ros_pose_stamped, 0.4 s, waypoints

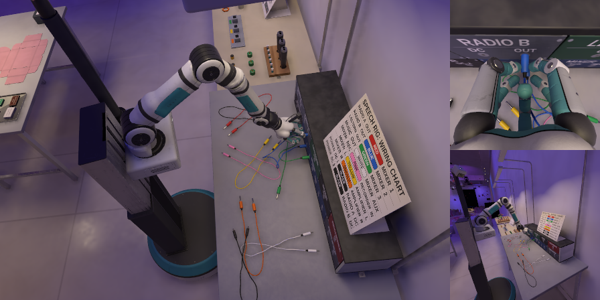R 709 11 978, 66 -11 -74, -69 -48 -54, 26, tips 0 -25 147, 24 -8 147, 11 15 147, 12 -17 93, -18 -6 146. Base. Camera 329 -766 2225, 2 54 -84, 96 -23 -13
pose: {position: {x: 0.7087, y: 0.0113, z: 0.9780}, orientation: {x: -0.794, y: 0.490, z: -0.334, w: 0.134}}
gripper: {position: 0.0265}
thumb: {thumb_x: 0.0000, thumb_y: -0.0247, thumb_z: 0.1466}
index: {index_x: 0.0238, index_y: -0.0080, index_z: 0.1472}
middle: {middle_x: 0.0108, middle_y: 0.0148, middle_z: 0.1465}
ring: {ring_x: 0.0120, ring_y: -0.0168, ring_z: 0.0930}
little: {little_x: -0.0175, little_y: -0.0059, little_z: 0.1464}
base: {forward: 0.0000, left: 0.0000, turn_left: 0.000}

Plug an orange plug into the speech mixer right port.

pose: {position: {x: 0.7016, y: 0.0149, z: 0.9778}, orientation: {x: -0.794, y: 0.490, z: -0.334, w: 0.134}}
gripper: {position: 0.0268}
thumb: {thumb_x: 0.0000, thumb_y: -0.0248, thumb_z: 0.1466}
index: {index_x: 0.0241, index_y: -0.0080, index_z: 0.1477}
middle: {middle_x: 0.0107, middle_y: 0.0146, middle_z: 0.1466}
ring: {ring_x: 0.0119, ring_y: -0.0167, ring_z: 0.0930}
little: {little_x: -0.0173, little_y: -0.0058, little_z: 0.1460}
base: {forward: 0.0054, left: -0.0024, turn_left: 0.000}
